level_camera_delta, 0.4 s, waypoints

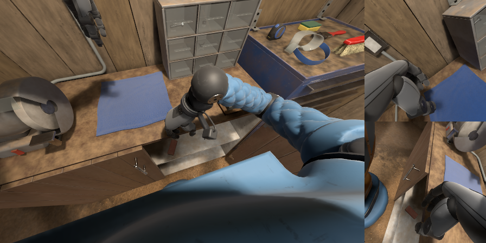R 6 380 191, 28 96 4, -96 28 10, 35, tips 17 21 124, 26 73 125, 6 73 125, -15 73 121. L -234 158 385, 0 100 0, 31 0 -95, 37, tips 17 -20 124, 26 -73 125, 6 -73 125, -15 -73 121. Camera 1284, 0 85 53, 100 0 0

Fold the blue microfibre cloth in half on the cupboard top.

R476496539505550512501t500500500i500500500m500501500r500500500 L471586437501501500501t500499500i500499500m500500500r500500500
